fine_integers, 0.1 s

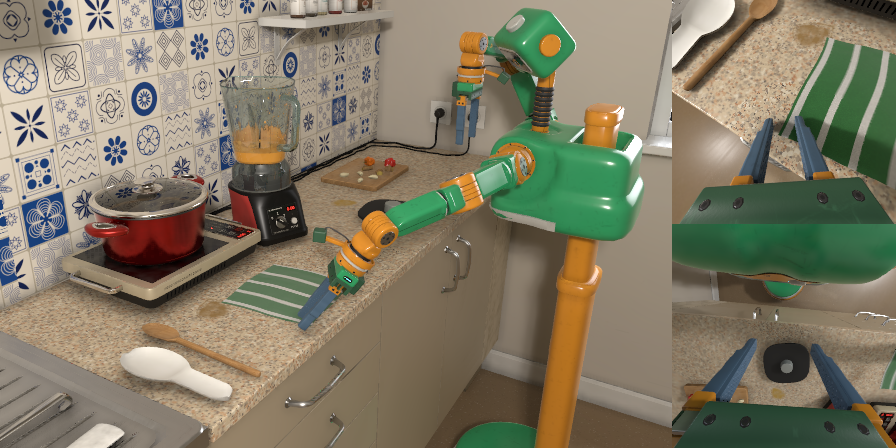R 227 23 248, 0 0 -100, 0 100 0, 80. L 297 663 16, 50 35 -79, 57 -82 0, 31. Camera -300 1556 640, 47 -80 -37, -86 -51 1
22737,2292,24792,3,-31397,23,8000,29688,66261,1599,-26771,-8404,-9126,3112

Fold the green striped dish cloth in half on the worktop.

22748,2314,24792,2,-31407,10,8000,29654,66281,1496,-26785,-8403,-9106,3112
